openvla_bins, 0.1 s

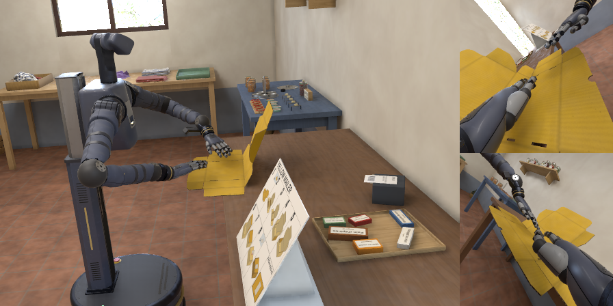R -168 125 1990, 43 67 61, 56 -73 41, 39, tips 59 94 70, 27 144 97, 4 154 102, -17 146 96, -40 123 85. L -67 38 2232, 20 98 5, -42 4 91, 30, tips 55 -104 74, 27 -144 97, 4 -154 102, -18 -144 98, -40 -123 85. Base. Camera 1517, -6 -95 -31

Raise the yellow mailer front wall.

121 129 144 130 139 131 106 128 128 128 128 128 128 128 128 128 128 128 128 128 128 128 132 129 131 130 139 132 79 128 128 128 128 128 128 128 128 128 128 128 128 128 128 128 128 128 128
